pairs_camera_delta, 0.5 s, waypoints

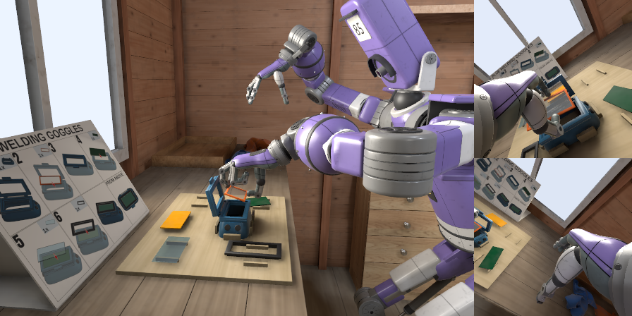R 103 -188 1087, 0 97 23, -100 -1 7, 96, tips 15 -12 123, 21 106 124, 4 106 125, -13 107 122. L 1 89 828, -32 91 26, 94 34 -5, 28, tips 17 -18 107, 16 -78 108, 6 -45 63, -10 -43 56. Camera 365, 0 -97 -23

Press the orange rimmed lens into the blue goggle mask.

R: position x=+0 y=+0 z=+0 | L: position x=+1 y=+11 z=+0 rotation rx=+0.0 ry=+0.1 rz=-0.1 grip=-15 thumb thumb_x=-1 thumb_y=-8 thumb_z=-2 index index_x=+1 index_y=+11 index_z=-3 middle middle_x=+0 middle_y=+0 middle_z=+1 ring ring_x=+0 ring_y=+0 ring_z=+0
